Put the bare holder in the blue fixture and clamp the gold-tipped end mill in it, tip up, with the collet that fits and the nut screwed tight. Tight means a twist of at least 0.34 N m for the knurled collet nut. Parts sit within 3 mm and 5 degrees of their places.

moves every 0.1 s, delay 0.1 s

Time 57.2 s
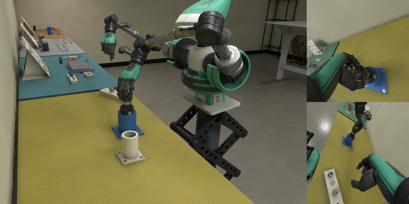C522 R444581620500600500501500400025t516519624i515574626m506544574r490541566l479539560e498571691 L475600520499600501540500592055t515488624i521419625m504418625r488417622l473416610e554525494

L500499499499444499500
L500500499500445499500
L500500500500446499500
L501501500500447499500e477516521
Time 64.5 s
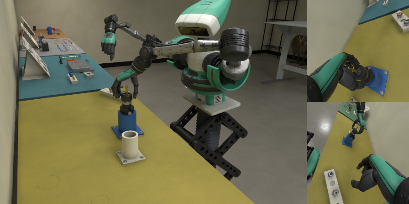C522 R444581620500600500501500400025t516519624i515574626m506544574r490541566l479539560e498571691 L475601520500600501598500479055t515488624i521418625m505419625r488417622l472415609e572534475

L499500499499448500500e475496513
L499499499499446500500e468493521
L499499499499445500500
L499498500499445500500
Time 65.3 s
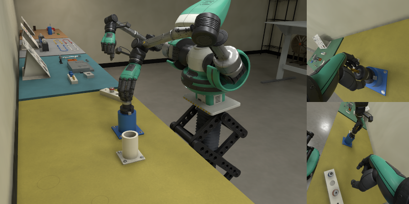C522 R444581620500600500501500400025t516519624i515574626m506544574r490541566l479539560e498571691 L475601520499600500528500596055t515488624i521418625m505419625r488417622l472415609e549527496

L500500499499445499500
L500501500500446499500e473517523
L500501500500447499500
L500500500500450500500e482515516
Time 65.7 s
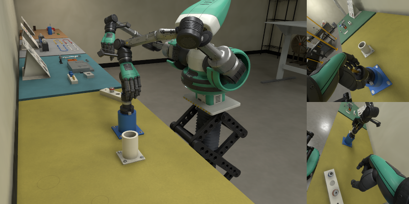C522 R444581620500600500501500400025t516519624i515574626m506544574r490541566l479539560e498571691 L475601519500600499453501588055t515488624i521418625m505419625r488417622l472415609e537532508

L501501499500454500500e487510515
L501500500500469500500
L500500500e497501507
L500499500500498500500
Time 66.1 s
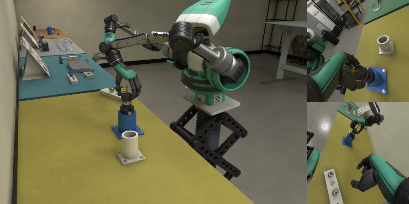C522 R444581620500600500501500400025t516519624i515574626m506544574r490541566l479539560e498571691 L475601519500600498410501544055t515488624i521418625m505419625r488417622l472415609e531537513

hold
Lt500498500i500502500m499502500r500502500l500502500
L500501499500500500500t500492500i500507500m499505500r500507500l500507500
L501501499t500490500i500510500r500510500l500510500
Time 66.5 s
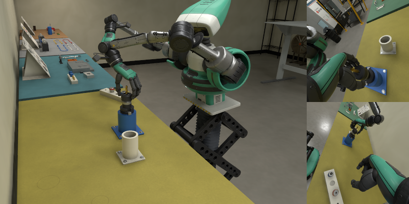C522 R444581620500600500501500400025t516519624i515574626m506544574r490541566l479539560e498570691 L475601519500600498409501542054t515488624i521419625m504419625r488418622l472416609e531536514

Lt500496500i500505500m500505500r500505499l500505500
L501500500500502500500t500502500i500499500m500505500r500504499l500504500
L500500500500517500500t500499500i500502500m500501500r500504500l500504500
L500500500500537500500t500492499i500505499
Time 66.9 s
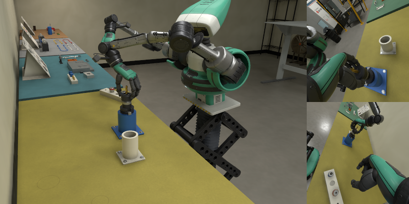C522 R444581620500600500501500400025t516519624i515574626m506544574r490541566l479539560e498570691 L475601519500600498410501543046t515485625i521424626m504424626r488426621l472424609e531536514

L500499501500551500500t500486498i500507499m501501499
L501499501500555500500t500485498i500507499m501503499
L501499500500555500500e524486475
L501499500500555500500i500509499m500505499r500501500l500501500e524497463
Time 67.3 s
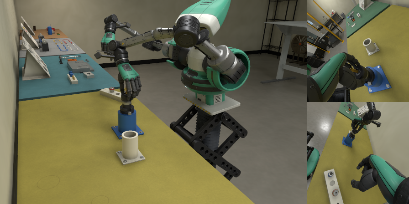C522 R444581620500600500501500400025t516519624i515574626m506544574r490541566l479539560e498570691 L474601519500600499452501588044t516483624i521424625m504424625r488430622l472428609e537530511

L501499500500555500500
L501499499500555501500
L501499500500555501500
L502500500500555500500
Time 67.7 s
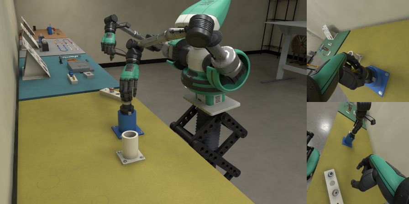C522 R444581620500600500501500400025t516519624i515574626m506544574r490541566l479539560e498571691 L474601520500600499517501598043t516483625i521425626m504425625r488431622l472429609e548529496

L502500500500555500500e537513460
L502500500501555500500
L502500500501555500500e535522465
L502500500501555501500
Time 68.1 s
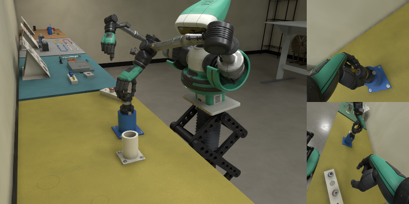C522 R444581620500600500501500400025t516519624i515574626m506544574r490541566l479539560e498571691 L475602520501600499587500550043t516482625i521424626m504424625r488431622l472429609e562534480

L501500500501553501500t498487498
L501500499501550501500
L501500499501549500500e501539483
L500500499501549500500e492542487
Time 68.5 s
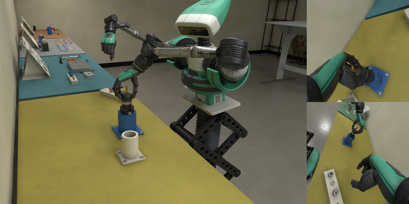C522 R444581620500600500501500400025t516519624i515574626m506544574r490541566l479539560e498571691 L475602521500600499598500478043t515482625i521424626m504424625r488431622l472429609e570545470

L500501498501550500500
L500500499501552500500
L500500499500554500500
L500501499500555500500e460514516
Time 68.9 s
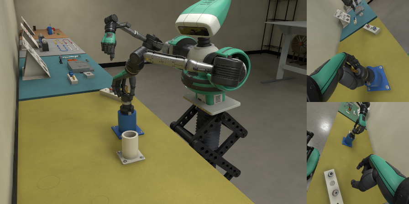C522 R444581620500600500501500400025t516519624i515574626m506544574r490541566l479539560e498570691 L475602520500600499560499420043t515482625i522424626m504424625r488431622l472429609e564559467

L500500499500556499500
L500500499500556499500e454504529
L499500500500555499500
L499500500500555499500e458496539
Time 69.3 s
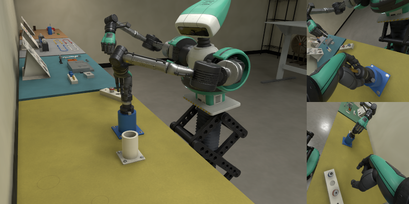C522 R444581620500600500501500400025t516519624i515574626m506544574r490541566l479539560e498571691 L475602520500600499487499401043t515482625i522424626m504424625r488431622l472429609e548564475

L500500500499553499500
L500500500499547499500e473486536
L500501501499541499500e482467536
Re500501500 L500500501499540500500e488453541
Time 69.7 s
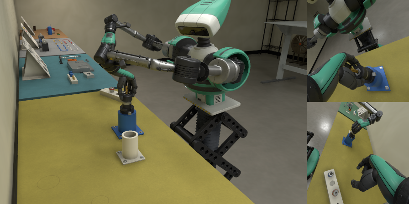C522 R444581620500600500501500400025t516519624i515574626m506544574r490541566l479539560e498571691 L475602520500600500424500435043t515483625i522425626m504424625r488431622l472429609e533561490

L500499500498542500500e491454546
L499499500498541500500e493466542
L500499500499527500500e498479526
hold
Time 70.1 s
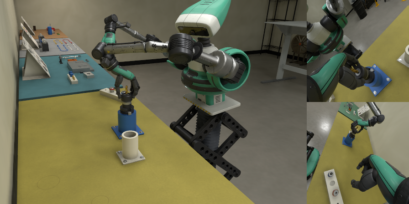C522 R444581620500600500501500400025t516519624i515574626m506544574r490541566l479539560e498571691 L475602519500600499401500487043t516483625i522425626m504425625r488431622l472429609e529545506

hold
L500499500499500500500
L500499500t499490498i499506499m501503499
Lt500497500i500502500m500501500
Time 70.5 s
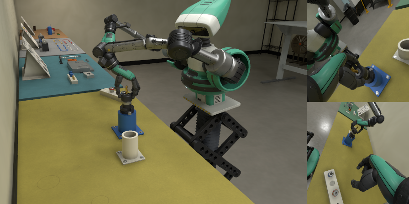C522 R444581620500600500501500400025t516519624i515574626m506544574r490541566l479539560e498571691 L475602519500600499400500496043t515483625i522425626m504425625r488431622l472429609e529543509

L499499501499496500500t500501500i500499500m500499500r500499500l500499500
L499499501499478500500t500501500i500499500m500499500r500498500l500498500e502510487
L499500501499459500500t500502500i500498500m500498500r500497500l500497500e505521470
L500500499500447500500t500503500i500499500m500498500r500497500l500497500e511524457
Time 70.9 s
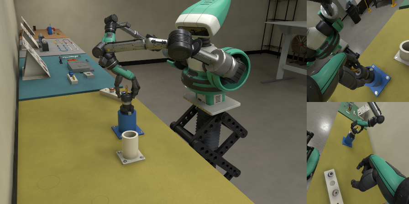C522 R444581620500600500501500400025t516519624i515574626m506544574r490541566l479539560e498571691 L475601520500600497401500485046t516484625i522422626m504423625r488430622l472428609e529544507

L500500498501445500500t500505500i500495500m500495500r500493500l500493500
L501499498501445500500m500496500r500490500l501492500e528510455
L502500500501445500500t500502500i499497500l500493500e534513453
L501499500500445500500i499500500l500495500e540515454
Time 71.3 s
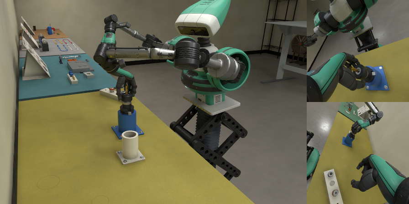C522 R444581620500600500501500400025t516519624i515574626m506544574r490541566l479539560e498571691 L474602520501600497438499422055t515489625i522418626m504419625r488422622l473420609e536551490

L500499499500445501500t500499500
L500499499501445501500
L501499500501445501500e547487476
L502499500501445501500
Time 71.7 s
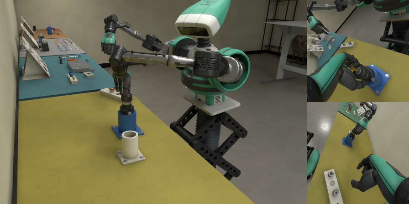C522 R444581620500600500501500400025t516519624i515574626m506544574r490541566l479539560e498571691 L474602519502600498511498401055t515488625i521418626m504418625r488418622l472415609e553554474

L501498500500445501500e540473493
L501500501500448501500
L500500501500451501500e523461512
L500500501500454501500
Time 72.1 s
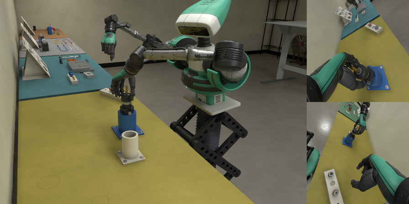C522 R444581620500600500501500400025t516519624i515574626m506544574r490541566l479539560e498571691 L475602519502600500577498436055t515488625i521418626m504418625r488418622l473415609e568544471

L501499501500455501500e508449533
L502499501500456500500e500456535
L501499500499455500500e493473527
L500500499499454500500e484492515
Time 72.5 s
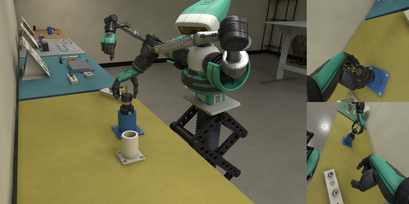C522 R444580620500600500501500400025t516519624i515574626m506544574r490541566l479539560e498571691 L475601520501600502600499494055t515488625i521418626m504418625r488418622l473415609e572526482

L500501498499451500500e474505508
L500500498499448500500e466509509
L500499499499446500500
L500499500499445499500
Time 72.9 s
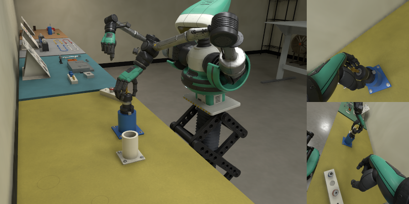C522 R444581620500600500501500400025t516519624i515574626m506544574r490541566l479539560e498571691 L475601519499600502581499558055t515488625i521418626m504418625r488418622l473415609e563526486

L500499501499445499500
L501499501499445499500
L501499500499445499500e463513527
L500500500499445499500
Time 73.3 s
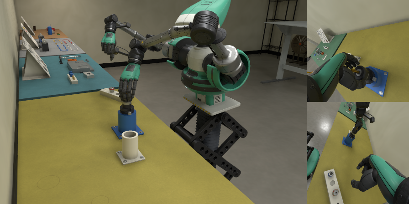C522 R444581620500600500501500400025t516519624i515574626m506544574r490541566l479539560e498571691 L474601519497600501517500599055t515488625i521418626m504418625r488418622l473415609e548526499

L500501500500445498500
L501501500500446499500
L501501500500453499500e480518514
L500501500500461499500
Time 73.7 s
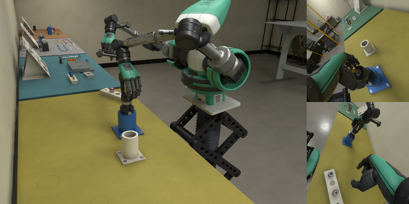C522 R444581620500600500501500400025t516519624i515574626m506544574r490541566l479539560e498571691 L475601519498600499443500582055t515488625i521418626m504418625r488418622l473415609e536534507

L500501501500466499500e490506516
L500500501500474500500e495496520
L500499500500487501500
hold
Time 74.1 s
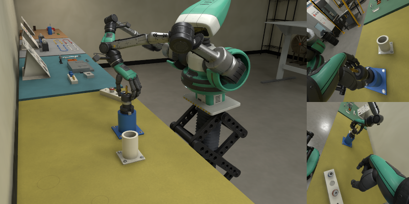C522 R444580620500600500501500400025t516519624i515574626m506544574r490541566l479539560e498571691 L475601519499600498411501545055t515488625i521418626m504418625r488418622l473415609e531536514

hold
hold
hold
L501499501500500499500t500497500i500502500m500503500r500503500l500502500
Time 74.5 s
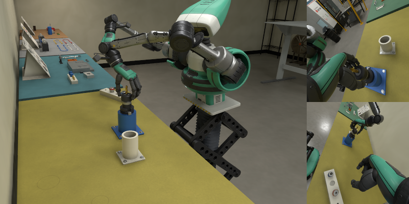C522 R444581620500600500501500400025t516519624i515574626m506544574r490541566l479539560e498571691 L475601519499600498409500542055t515488625i521418626m504418625r488418622l473415609e531536514

L501499501501500499500t500492500i500508500m500509500r500508500l500508500
Lt500488500i500512500m500512500r500512500l500511500
L500501500500503500500t500489500i500512500m500511500r500511500l500511500
L500501500500520500500t501486497i500507498m500503498r500503500l500503500e504498493
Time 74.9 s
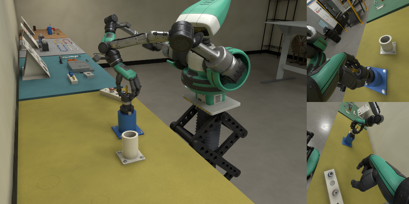C522 R444581620500600500501500400025t516519624i515574626m506544574r490541566l479539560e498571691 L475601519500600499409500542045t515484625i521423626m504424626r488426622l473423609e531536514

L500501500500540500500t502469491i500514496m501506497
L500501500500551500500t503456483i499521493m501510496
L501500500499553500500t503458484i499522494
L502500499500553500500t503458484i499526493m501515496r500503500l500503500
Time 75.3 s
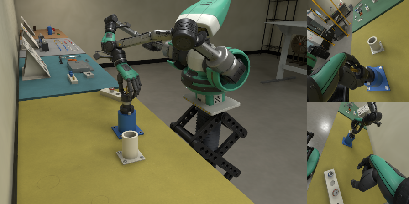C522 R444581620500600500501500400025t516519624i515574626m506544574r490541566l479539560e498571691 L474601520500600499437501578042t516481624i521424625m504424625r488429622l473426609e535533511

L502500498500553500500e525490471
L501500498500554500500
L501500498500554500500
L501500498500553500500e533499465
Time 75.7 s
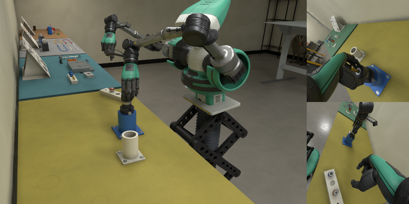C522 R444581620500600499501499400025t516519624i515574626m506544574r490541566l479539560e498571691 L475601520500600499507501600041t516480624i522424625m504424625r488431622l473429609e545528501

L500500498500553500500
L500501499500553501500e536511462
L500501499500553501500
L500501499500554500500e533523464
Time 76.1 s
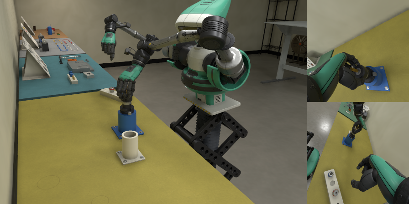C522 R444581620500600499501499400025t516519624i515574626m506544574r490541566l479539560e498571691 L475601520501600499567500575041t516480624i522424625m504424625r488432622l473429609e558530486

L499501499501553500500
L500501499501552500500
L499501500501550501500
L499501500501549501500e504538481
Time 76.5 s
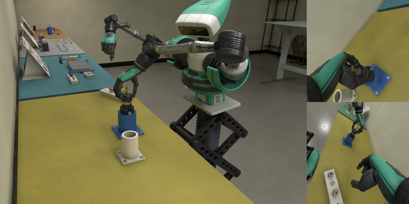C522 R444580620500600500501500400025t516519624i515574626m506544574r490541566l479539560e498571691 L475602520501600499600499510041t516480624i522424625m504424625r488432622l473429609e569540473

L499501500501548500500e495541485
L499501500501549500500
L499501500501551500500
L499501501501540500500
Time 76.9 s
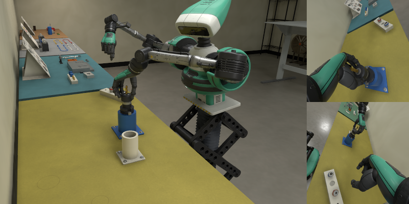C522 R444580620500600500501500400025t516519624i515574626m506544574r490541566l479539560e498571691 L475602520500600499578499437041t516480624i522424625m504424625r488432622l473429609e568555467

L499501501501521500500
hold
hold
L500501502500502499500
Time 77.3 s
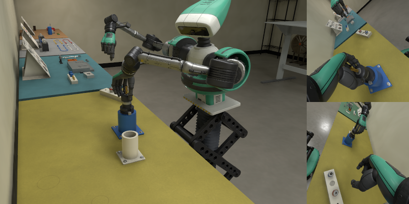C522 R444581620500600500501500400025t516519624i515574626m506544574r490541566l479539560e498571691 L475602520500600500550500414041t517480624i522424625m504425625r488432622l473429609e562560468

L500501502500510499500
L499501503500520499500
L499501503500526499500t501458483
L499501503500527499500e476503512
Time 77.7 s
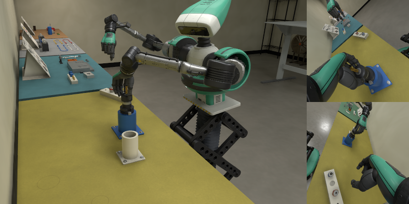C522 R444580620500600500501500400025t516519624i515574626m506544574r490541566l479539560e498571691 L475602520500600499539499408041t517481625i522424625m503425625r488432622l473429609e559561469

L500501503500527499500
L500501503500528499500
L500499501500493500500t497458483
hold
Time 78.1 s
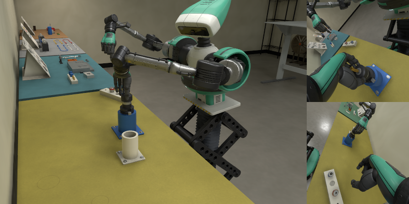C522 R444581620500600500501500400025t516519624i515574626m506544574r490541566l479539560e498571691 L475602520500600499502499400041t519481624i521424625m503425625r488432622l473429609e550563474

hold
hold
Lt504459484m501516495
L498500501500503500500
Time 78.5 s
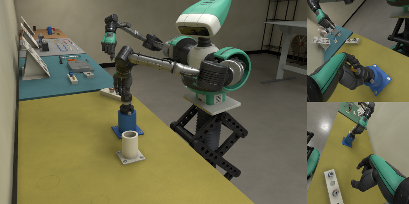C522 R444580620500600500501500400025t516519624i515574626m506544574r490541566l479539560e498571691 L475602520500600499518499402041t513480624i522424625m504424626r488432622l473429609e554563471

L498500501500512499500e487498508
L498500502500521499500
L498500502500525499500
L499500501500523499500
